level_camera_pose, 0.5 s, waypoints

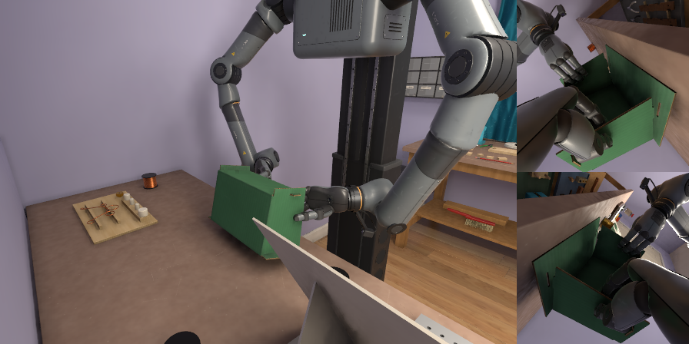R -55 332 790, -77 5 -63, 63 0 -77, 0, tips 17 42 122, 24 55 123, 6 56 124, -13 56 121. L 81 333 620, -78 6 -62, 63 0 -78, 0, tips 17 -39 123, 24 -52 123, 6 -52 123, -13 -52 121. Base. Camera 445, -1 34 94, 100 2 0
R486583448423505437563500423000t500500500i500500500m500500500r500500500 L520583405422506438563500422000t500500500i500500500m500500500r500500500 B500500500

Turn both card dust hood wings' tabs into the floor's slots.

R486585447423503437563500423000t506530484i499484493m500491496r500497499 L520585405422506438563500422000t507468483i499514493m500509496r501509496
